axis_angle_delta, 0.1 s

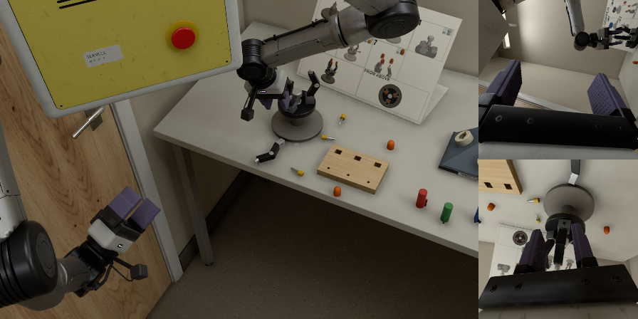R 262 -318 179, 10 -35 -93, 62 75 -22, 37. L -28 69 290, 38 -84 37, 37 -23 -90, 94. Base. Camera -724 17 1100, 66 -15 -73, -31 -95 -9

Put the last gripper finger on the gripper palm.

right position: -1.2 1.5 -4.2; rotation: -0.29 -0.96 0.04 14.8
left position: 0.0 0.0 0.0
base: 0.0 0.0 0.0
